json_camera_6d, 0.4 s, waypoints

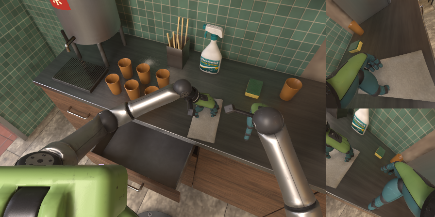R 317 56 780, 7 56 82, 41 -77 49, 96, tips 15 -12 123, 21 106 124, 4 106 125, -13 107 122, -28 104 102. L 193 30 990, 7 56 82, -99 13 -1, 56, tips 15 -12 124, 21 -82 126, 4 -82 125, -12 -83 121, -27 -85 109. Camera 1771, -7 -56 -82
{"right": {"position": [0.317, 0.056, 0.780], "rotation": [-0.908, -0.309, 0.283, 0.414, -0.767, 0.490], "gripper": 0.096, "thumb": [0.015, -0.012, 0.123], "index": [0.021, 0.106, 0.124], "middle": [0.004, 0.106, 0.125], "ring": [-0.013, 0.107, 0.122], "little": [-0.028, 0.104, 0.102]}, "left": {"position": [0.193, 0.030, 0.990], "rotation": [0.108, 0.816, -0.568, -0.992, 0.127, -0.007], "gripper": 0.056, "thumb": [0.015, -0.012, 0.124], "index": [0.021, -0.082, 0.126], "middle": [0.004, -0.082, 0.125], "ring": [-0.012, -0.083, 0.121], "little": [-0.027, -0.085, 0.109]}}

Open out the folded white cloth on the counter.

{"right": {"position": [0.317, 0.056, 0.780], "rotation": [-0.908, -0.309, 0.283, 0.414, -0.767, 0.490], "gripper": 0.096, "thumb": [0.015, -0.012, 0.123], "index": [0.021, 0.106, 0.124], "middle": [0.004, 0.106, 0.125], "ring": [-0.013, 0.107, 0.122], "little": [-0.028, 0.104, 0.102]}, "left": {"position": [0.194, 0.036, 0.999], "rotation": [0.108, 0.816, -0.568, -0.992, 0.127, -0.007], "gripper": 0.056, "thumb": [0.015, -0.011, 0.124], "index": [0.021, -0.082, 0.126], "middle": [0.004, -0.082, 0.125], "ring": [-0.012, -0.083, 0.121], "little": [-0.028, -0.086, 0.109]}}
